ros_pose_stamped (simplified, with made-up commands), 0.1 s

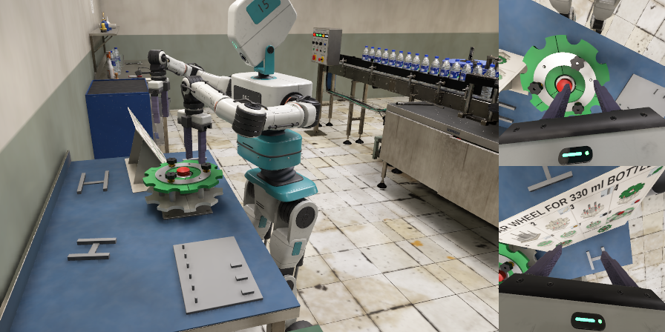R 360 -380 257, 0 0 -100, -64 -77 0, 98. L 387 50 210, 1 0 -100, -29 96 -1, 58. Base. Camera 897 1263 699, -48 -79 -37, -86 52 1
right_pose: {position: {x: 0.3600, y: -0.3797, z: 0.2574}, orientation: {x: 0.941, y: -0.339, z: 0.001, w: 0.001}}
right_gripper: {position: 0.0982}
left_pose: {position: {x: 0.3866, y: 0.0502, z: 0.2101}, orientation: {x: -0.146, y: 0.989, z: -0.003, w: 0.005}}
left_gripper: {position: 0.0582}
base: {forward: 0.0000, left: 0.0000, turn_left: 0.000}

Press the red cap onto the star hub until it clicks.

right_pose: {position: {x: 0.3601, y: -0.3793, z: 0.2577}, orientation: {x: 0.941, y: -0.339, z: 0.001, w: 0.002}}
left_pose: {position: {x: 0.3553, y: 0.1027, z: 0.2291}, orientation: {x: -0.147, y: 0.989, z: 0.001, w: 0.000}}
base: {forward: -0.0001, left: 0.0000, turn_left: 0.000}
